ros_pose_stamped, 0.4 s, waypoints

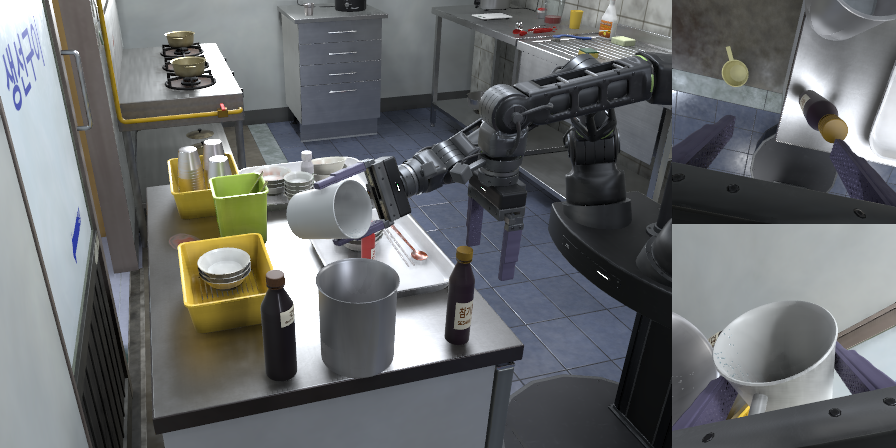R 798 71 274, 96 25 -16, 23 -30 93, 96. L 549 200 217, 0 0 -100, 0 -100 0, 110. Camera 1056 1050 777, -23 -86 -46, -96 27 -1
right_pose: {position: {x: 0.7975, y: 0.0705, z: 0.2744}, orientation: {x: 0.565, y: 0.510, z: 0.574, w: 0.301}}
right_gripper: {position: 0.0965}
left_pose: {position: {x: 0.5494, y: 0.1995, z: 0.2171}, orientation: {x: 1.000, y: 0.000, z: -0.001, w: 0.000}}
left_gripper: {position: 0.1100}

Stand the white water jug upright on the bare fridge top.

right_pose: {position: {x: 0.7682, y: 0.0398, z: 0.2689}, orientation: {x: 0.690, y: 0.422, z: 0.569, w: 0.146}}
right_gripper: {position: 0.0878}
left_pose: {position: {x: 0.5494, y: 0.1996, z: 0.2172}, orientation: {x: 1.000, y: 0.000, z: 0.000, w: 0.000}}
